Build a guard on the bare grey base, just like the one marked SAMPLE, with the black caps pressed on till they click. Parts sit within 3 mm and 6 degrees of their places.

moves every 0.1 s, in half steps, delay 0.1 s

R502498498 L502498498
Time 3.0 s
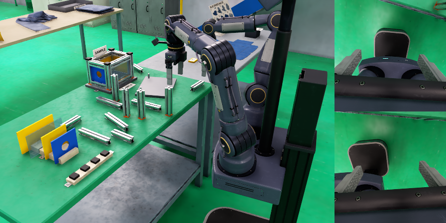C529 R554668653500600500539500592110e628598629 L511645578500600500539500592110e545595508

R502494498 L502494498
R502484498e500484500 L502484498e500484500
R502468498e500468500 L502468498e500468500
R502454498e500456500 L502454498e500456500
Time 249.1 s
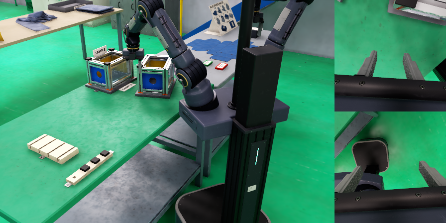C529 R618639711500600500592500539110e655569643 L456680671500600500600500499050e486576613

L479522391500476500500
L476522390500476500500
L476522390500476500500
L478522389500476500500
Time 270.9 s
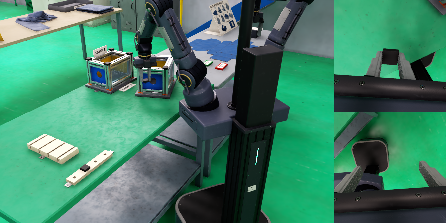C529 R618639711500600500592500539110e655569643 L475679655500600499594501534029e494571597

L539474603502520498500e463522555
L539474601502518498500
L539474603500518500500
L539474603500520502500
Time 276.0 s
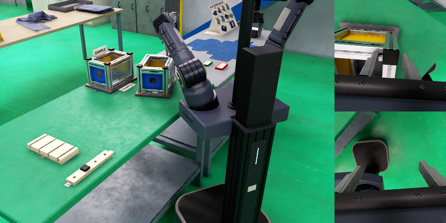C529 R618639711500600500592500539110e655569643 L509679746500600500598500482044e498610669

hold
L500478496500500500506
L495456490
L483444467500498500500
L469448438500496500500
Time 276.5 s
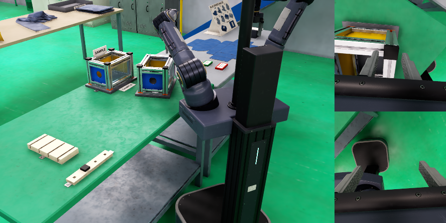C529 R619639711500600500592500539110e655569642 L508673744500600500598500482045e497606667

L452466414500492500500
L447490402500492500500
L443508397500488500500
L445514400500486498500e453462416
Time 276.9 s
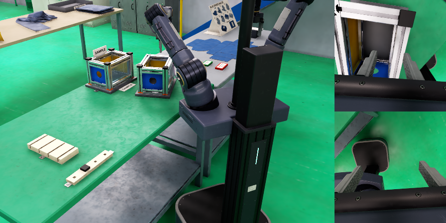C529 R618639711500600500592500539110e655569643 L498669726500600501599500488050e487593649

L445518400498482498500e461468419
L445518398498482500500e471468418
L445520396498482500500
L445520396500482500500
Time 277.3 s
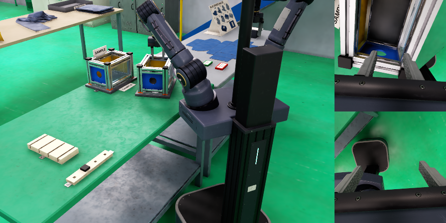C529 R618639711500600500592500539110e655569643 L486673705500600500600500501050e481587632

L447520398500482500500
L449518400500482500500
L449518398498482500500
L449520396498482500500
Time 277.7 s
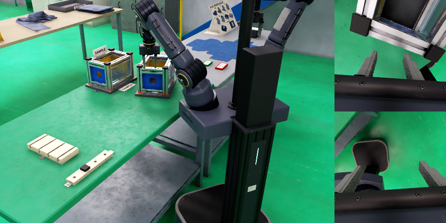C529 R618639711500600500592500539110e655569643 L477677687500600500599500512050e480582620

L451520398500484500500
L451520398500484500500
L453520394500482500500
L455520396500482500500
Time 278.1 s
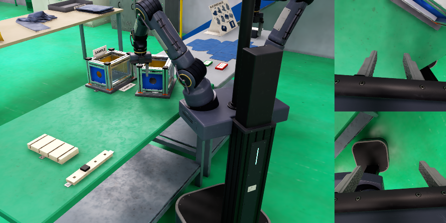C529 R618639711500600500592500539110e655569643 L466682666500600500597500524050e483577607

L457518395500482500500
L455518396498482500500
L457520395498482500500
L459520395500484500500
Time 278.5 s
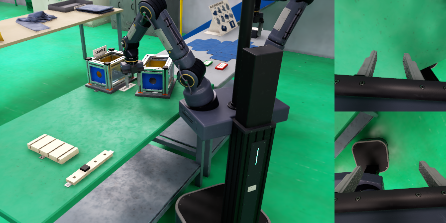C529 R618639711500600500592500539110e655569643 L457686645500600500593500537050e488574598

L461520393500482500500
L460518391500482500500
L463520393500482500500
L460520391500482502500
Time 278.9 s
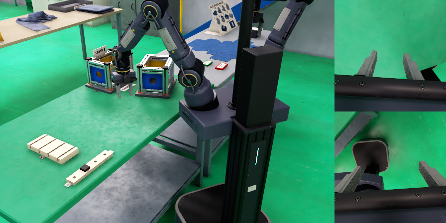C529 R618639711500600500592500539110e655569643 L449690623501600500588499548050e490573593

L463520393498482502500
L465520395498482500500
L466520390500482500500
L467520392500482500500
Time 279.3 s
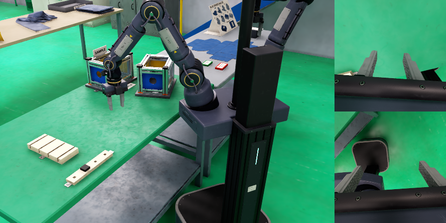C529 R618639711500600500592500539110e655569643 L441695602500600500581500559050e489574590

L466520389500482500500e473522470
L468520390498484500500
L472520390498484502500
L472520390500482502500
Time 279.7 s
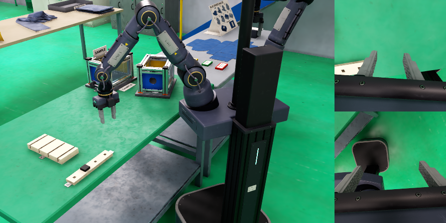C529 R618639711500600500592500539110e655569643 L433700576500600500572500569050e482580584

L472520390500480500500
L470518390500482500500
L472520390498484500500
L472520390498484502500
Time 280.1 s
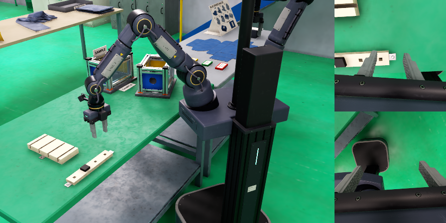C529 R618639711500600500592500539110e655569643 L427704553501600500563500578050e475588575

L473520392500484502500
L473518394500486500500
L475520396500490500500
L478522406498494502500
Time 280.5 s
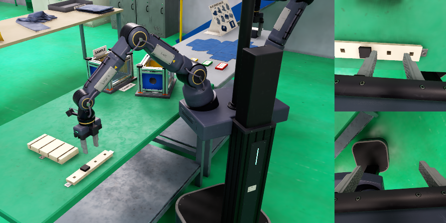C529 R618639711500600500592500539110e655569643 L422708534501600500555499583050e471596568

L484524431
L490526457
L496516482500500500500
L499504494
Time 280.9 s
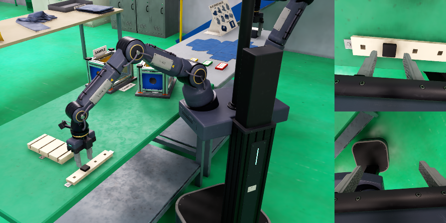C529 R618639711500600500592500539110e655569643 L419713521500600500554500584050e468607560

hold
hold
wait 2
L502498504
L504498504
